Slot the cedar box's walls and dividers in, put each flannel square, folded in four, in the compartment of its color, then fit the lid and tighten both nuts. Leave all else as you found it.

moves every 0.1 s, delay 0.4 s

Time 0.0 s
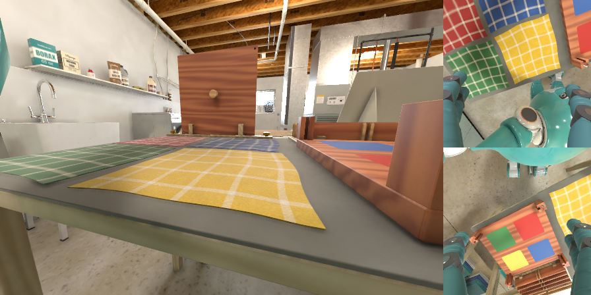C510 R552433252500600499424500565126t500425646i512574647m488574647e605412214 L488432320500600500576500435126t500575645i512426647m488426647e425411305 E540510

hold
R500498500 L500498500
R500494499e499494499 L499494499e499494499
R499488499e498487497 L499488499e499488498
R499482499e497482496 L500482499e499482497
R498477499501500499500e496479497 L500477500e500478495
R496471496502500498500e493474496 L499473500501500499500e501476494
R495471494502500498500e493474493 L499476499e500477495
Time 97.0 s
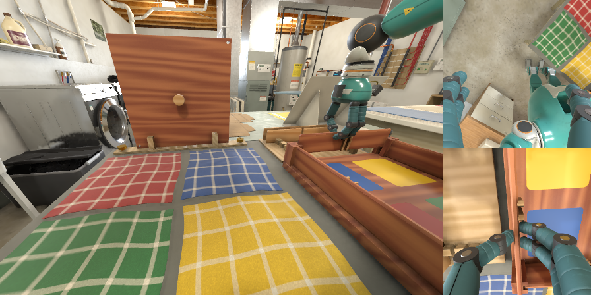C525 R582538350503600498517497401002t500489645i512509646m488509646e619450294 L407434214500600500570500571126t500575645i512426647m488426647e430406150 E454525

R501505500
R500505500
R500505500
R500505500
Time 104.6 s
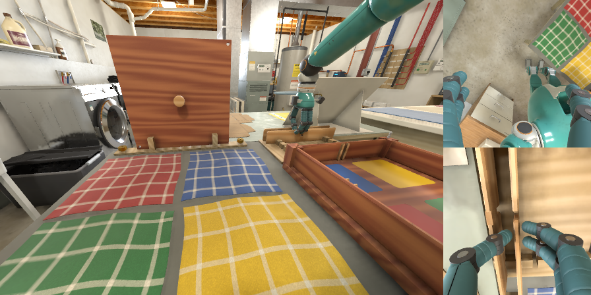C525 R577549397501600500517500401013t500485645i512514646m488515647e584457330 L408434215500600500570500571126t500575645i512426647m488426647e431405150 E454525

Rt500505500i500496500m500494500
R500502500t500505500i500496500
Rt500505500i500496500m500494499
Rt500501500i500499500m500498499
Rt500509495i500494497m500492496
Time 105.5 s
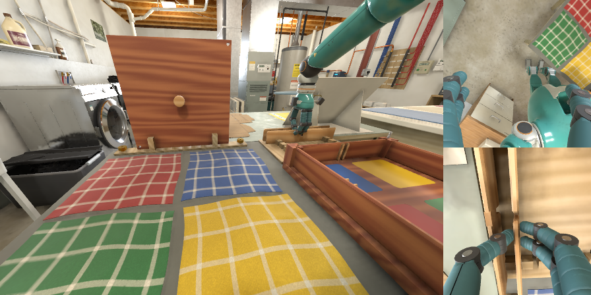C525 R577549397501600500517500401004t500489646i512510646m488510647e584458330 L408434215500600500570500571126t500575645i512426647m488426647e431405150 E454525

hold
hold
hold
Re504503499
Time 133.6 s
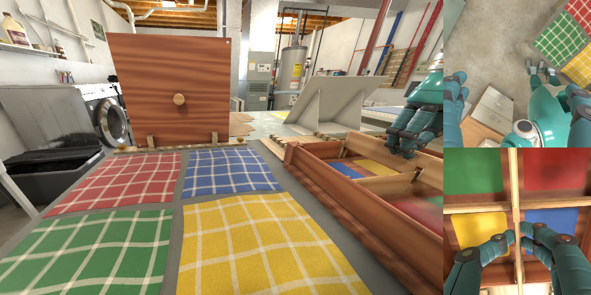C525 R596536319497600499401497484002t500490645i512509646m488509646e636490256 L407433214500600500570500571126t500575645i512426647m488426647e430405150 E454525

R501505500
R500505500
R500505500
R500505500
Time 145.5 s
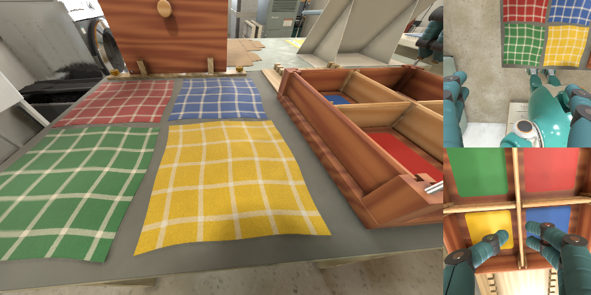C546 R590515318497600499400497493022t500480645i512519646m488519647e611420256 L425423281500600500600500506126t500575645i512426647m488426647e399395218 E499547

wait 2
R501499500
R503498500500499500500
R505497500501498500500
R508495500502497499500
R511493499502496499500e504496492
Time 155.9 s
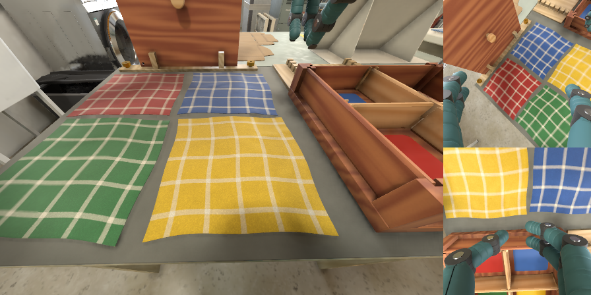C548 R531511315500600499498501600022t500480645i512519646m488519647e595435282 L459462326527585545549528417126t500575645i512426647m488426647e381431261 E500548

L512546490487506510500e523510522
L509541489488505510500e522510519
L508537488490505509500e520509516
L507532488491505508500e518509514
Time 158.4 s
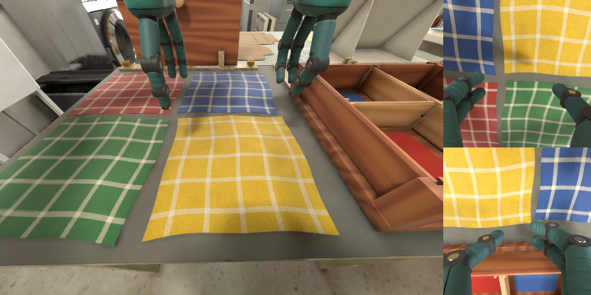C548 R530531315500600499498501600034t500474645i512525646m488525647e593446286 L478531314500600499502499400086t500555646i512452647m488452647e411452288 E500548

R500518499 L501518499t500491500i500511500m500511500
R500513500 L501513499t500490500i500506500m500506500
R500507500 Lt500489500i500504500m500504500
L500502500t500488500
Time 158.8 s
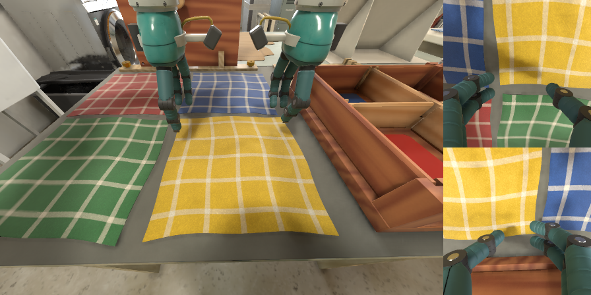C548 R531544315499600499498501600034t500474645i512525646m488525647e591453287 L479544314500600499502499400063t500545646i512466647m488466647e414459289 E500548

Lt500494498i500506498m500506498
Lt500496500i500501500m500501500
Lt500498500
R500501500 L500501500
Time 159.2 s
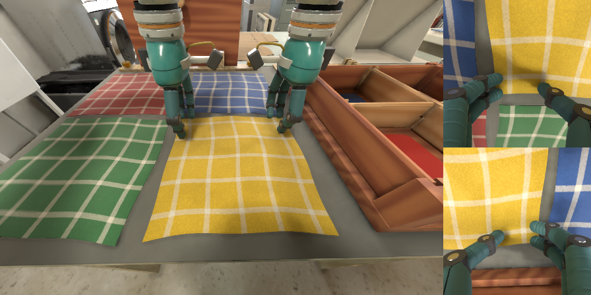C548 R531549315499600499498500600034t500474645i512525646m488525647e591455287 L479548314500600500502500400042t500533646i512474647m488474647e414461289 E500548

L500502500i500499500m500499500
R500502500 L500502500
R500502500 L500502500
R500503500 L500503500
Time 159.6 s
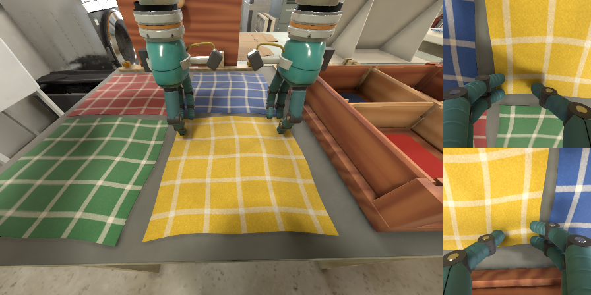C548 R530549315499600500498500600034t500474645i512525646m488525647e591456287 L479549314500600500502500400034t500527646i512476647m488476647e414461289 E500548

L500503500
hold
hold
hold
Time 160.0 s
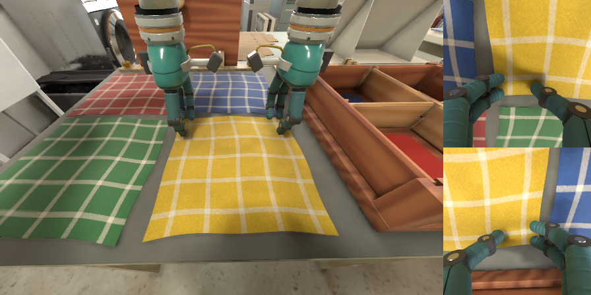C548 R530549315499600500498500600034t500474645i512524646m488525646e590456287 L479549314500600500502500400034t500527646i512475647m488475647e414462289 E500548

Rt500505500i500496500m500496500 Lt500495500i500505500m500505500
L500502500
Rt500505500i500496500m500495500 Lt500495500
Rt500505500i500496500 L500501500t500494500i500505500m500505500
Rt500505500i500496500m500495500 Lt500499500i500505500m500505500
Rt500505500i500496500 Li500505500m500505500
R501501500t500505500i500496500m500495500 Li500505500m500505500
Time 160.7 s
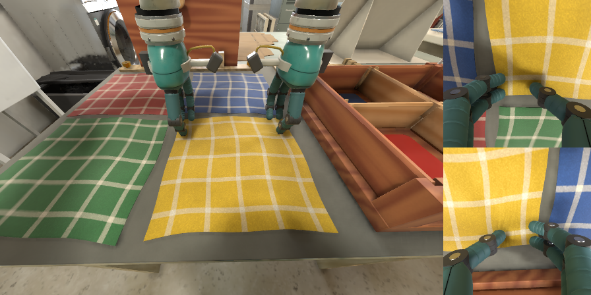C548 R530549315499600500498500600028t500477645i512522646m488523646e590456288 L479549314500600500502500400029t500524646i512478647m488478647e414462290 E500548

Rt500506500i500496500m500495500 Li500505500m500505500
Rt500506500i500495500m500495500 Li500505500m500505500
Rt500506499i500495500m500495500 Li500505500m500505500
R500502500t500506499i500495500m500495500 Li500505500m500505500
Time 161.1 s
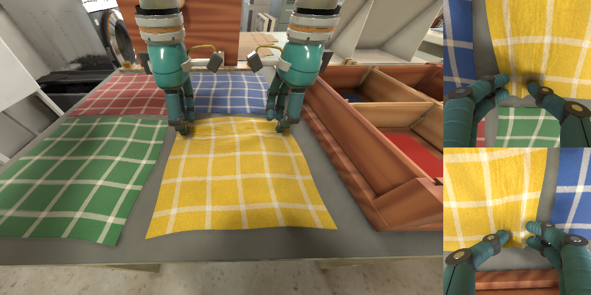C548 R530549315499600500498500600021t500481646i512518646m488519646e590456288 L479549314500600499502499400023t500523646i512483647m488483647e414462290 E500548

Rt500506500i500495500m500495500 Li500505500m500505500
Rt500505500i500495500m500495500 L499502500i500506500m500506500
Rt500505500i500495500m500495500 Li500506500m500506500
Rt500505500i500495500m500495500 Li500506500m500506500
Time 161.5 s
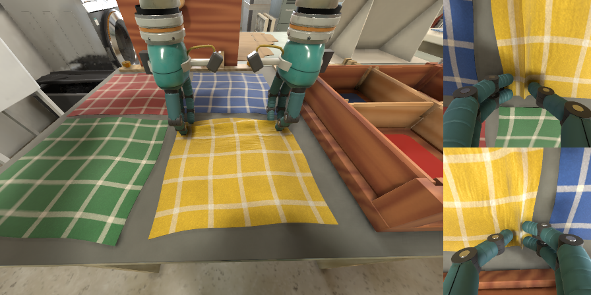C548 R531549315499600500498500600009t500487646i512513647m488514647e590456288 L479549314500600500502500400018t500523646i512488647m488489647e414462290 E500548

Rt500505500i500494500m500494500 Li500506500m500506500
Rt500501499i500494499m500494499 Lt500496499i500503499m500503499
Ri500498499m500493499 Lt500486495i500509495m500509495
Rt500507497i500494498m500494498 Lt500477491i500515491m500515491
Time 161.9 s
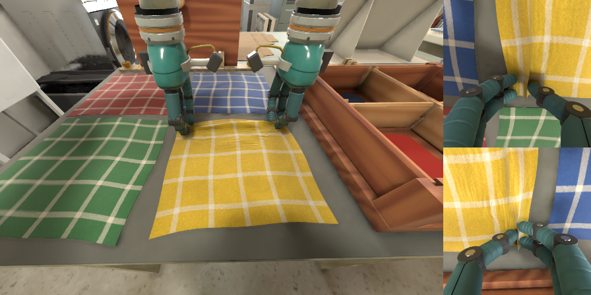C548 R530549315499600500498500600000t500493646i512509647m488509647e590456287 L479549314500600500502500400012t500523646i512494647m488494647e414462289 E500548

Rt500517492i500488494m500488494 Lt500477490i500516491m500516491
Rt500525487i500482491m500482491
Rt500526484i500480489m500480489
Rt500525485i500481490 Li500514492
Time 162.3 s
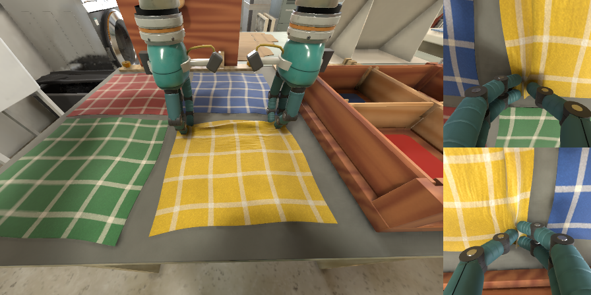C548 R530549315499600500498500600000t500492646i512508647m488507648e590456288 L479550314500600500502500400000t500516643i512501645m488501645e414462290 E500548

Lm500514492
hold
hold
hold
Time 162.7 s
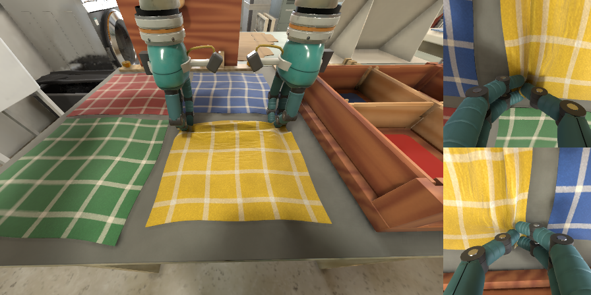C548 R530549315499600500498500600000t500495646i512505646m488507647e590456288 L479549314500600500502500400000t500513643i512501644m488503644e414462290 E500548

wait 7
R501496499 L500495499
R501490499 L500489499
R500483500 L500482501
R500479500 L501478501i500515492
R500477500 L501476501
R499476500 L500475502
R499476500 L499476502
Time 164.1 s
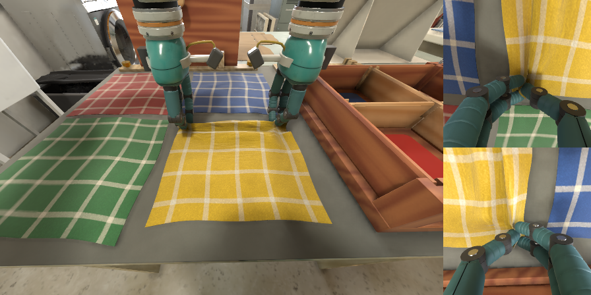C548 R530546314499600500498500600000t500495646i512505646m488507647e591453287 L479546313500600500502500400000t500513643i512501644m488503644e413459289 E500548

R500477500 L500477502
R500476500 L500476503
R500475501 L500475502
R500476501 L500476502
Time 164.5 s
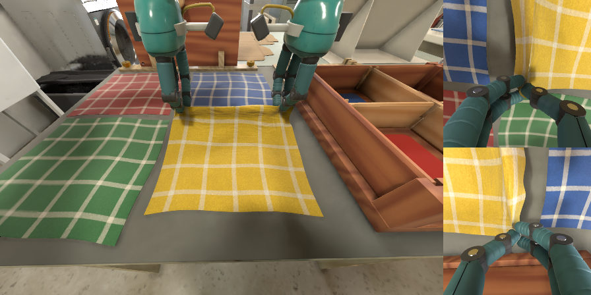C548 R530536314499600500498500600000t500495645i512505646m488507647e593448286 L479535314500600500502500400000t500513643i512502644m488503644e412453289 E500548

R500477502 L500478503
R500477502e501486497 L500478504
R500477503e500485497 L499477504e501486498
R500477504 L500477504
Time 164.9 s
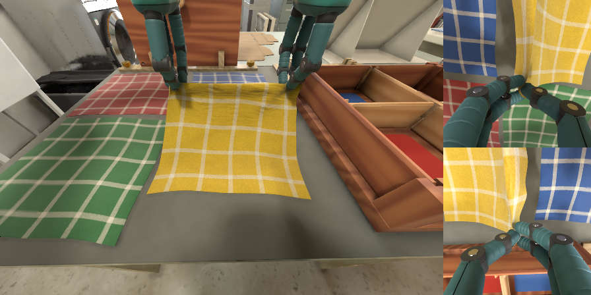C548 R530525315499600500498500600000t500495645i512505646m488507647e594442284 L479524315500600500502500400000t500513643i512502644m488503644e411448288 E500548

R500476505 L500476505
R500477504 L500479505
R500477505 L500478506
R500477505 L499477507
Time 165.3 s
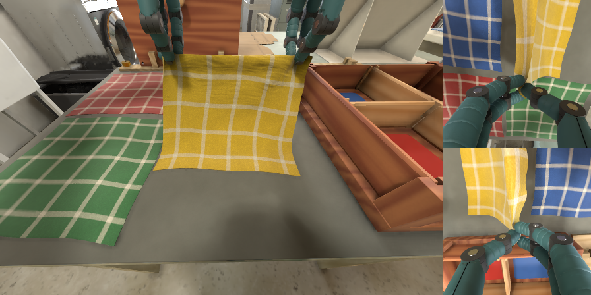C548 R530514316499600500498500600000t500495645i512505646m488507647e594436283 L479514317500600500502500400000t500513643i512502644m488503644e411442287 E500548

R500479505 L499477506
R500481505 L500479505
R500483504 L500483504
R500486503 L501487503
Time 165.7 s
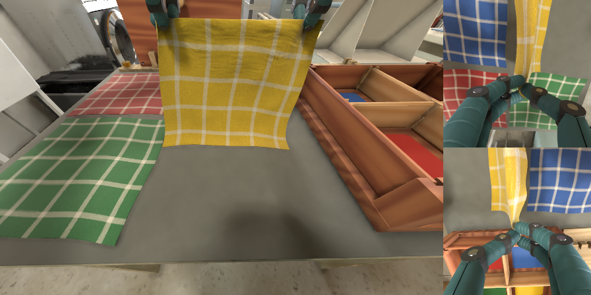C548 R530504318499600500498500600000t500495645i512505646m488507647e594432282 L479504319500600500502500400000t500513643i512502644m488503644e412438286 E500548

R500490503 L500491503
R500495502 L500495502
R500498501
hold
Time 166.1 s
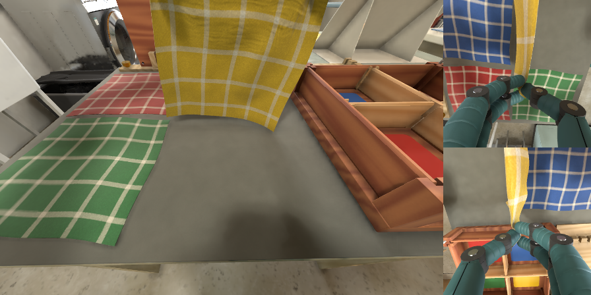C548 R530495320499600500498500600000t500495645i512505646m488507647e593430281 L479495321500600500502500400000t500513643i512502644m488503644e413435286 E500548

hold
hold
hold
hold
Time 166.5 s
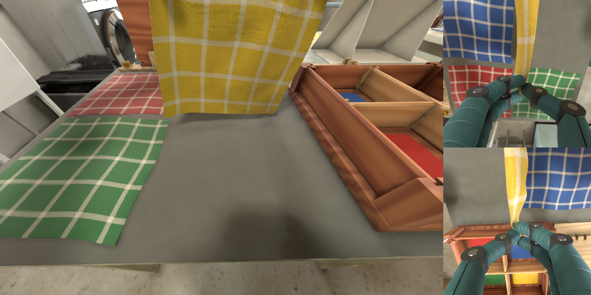C548 R530493320499600500498500600000t500495645i512505646m488507647e593429281 L479493322500600500502500400000t500513643i512502644m488503644e413434286 E500548

hold
hold
hold
hold
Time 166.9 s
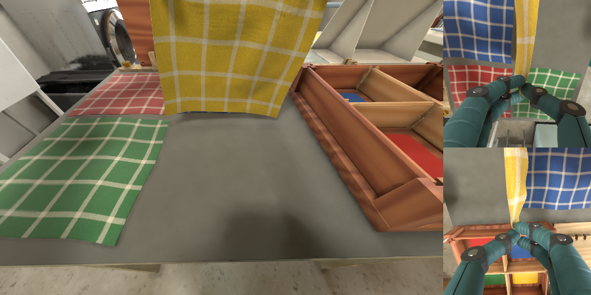C548 R530493320499600500498500600000t500495645i512505646m488507647e593429281 L479494322500600500502500400000t500513643i512502644m488503644e413434286 E500548

hold
hold
hold
hold
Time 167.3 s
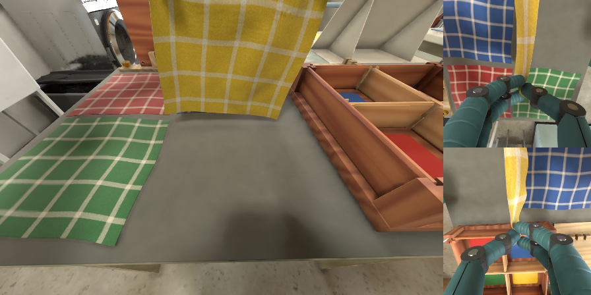C548 R530493320499600500498500600000t500495645i512505646m488507647e593429281 L479494322500600500502500400000t500513643i512502644m488503644e413434286 E500548

hold
hold
hold
hold
